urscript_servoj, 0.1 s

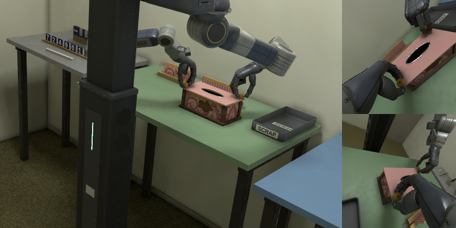R joints 21 70 -81 48 104 -95 -108, 507 -107 111, 0 0 -100, -70 72 0, 22, tips 16 27 124, 24 64 125, 6 65 125, -10 43 56, -22 42 51. L joints 62 41 -105 122 12 -81 50, 402 111 112, 0 1 -100, -99 15 0, 22, tips 15 -28 124, 24 -65 125, 6 -66 125, -10 -43 56, -22 -42 51. Torso joints 631. Base. Camera -1058 -1076 764, 70 60 -39, 68 -73 10
servoj([0.3649, 1.2283, -1.4140, 0.8429, 1.8220, -1.6574, -1.8805]) # right
rq_move(197) # right
set_thumb([0.016, 0.027, 0.124]) # right
set_index([0.024, 0.064, 0.125]) # right
set_middle([0.006, 0.065, 0.125]) # right
set_ring([-0.010, 0.043, 0.056]) # right
set_little([-0.022, 0.042, 0.051]) # right
servoj([1.0826, 0.7108, -1.8322, 2.1295, 0.2071, -1.4149, 0.8644]) # left
rq_move(196) # left
set_thumb([0.015, -0.028, 0.124]) # left
set_index([0.024, -0.065, 0.125]) # left
set_middle([0.006, -0.066, 0.125]) # left
set_ring([-0.010, -0.043, 0.056]) # left
set_little([-0.022, -0.042, 0.051]) # left
set_torso([0.631])
set_base([0.000, 0.000, 0.0000])

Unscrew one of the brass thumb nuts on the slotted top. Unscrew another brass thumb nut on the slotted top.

servoj([0.5422, 1.1618, -1.4096, 1.0644, 1.7793, -1.4375, -1.4958]) # right
rq_move(180) # right
set_thumb([0.016, 0.024, 0.124]) # right
set_index([0.024, 0.068, 0.125]) # right
set_middle([0.006, 0.069, 0.125]) # right
set_little([-0.021, 0.041, 0.051]) # right
servoj([1.1595, 0.9167, -1.8504, 2.0840, 0.5949, -1.0935, 0.4723]) # left
rq_move(178) # left
set_thumb([0.015, -0.024, 0.124]) # left
set_index([0.024, -0.069, 0.125]) # left
set_middle([0.006, -0.070, 0.125]) # left
set_little([-0.021, -0.041, 0.051]) # left
set_torso([0.632])
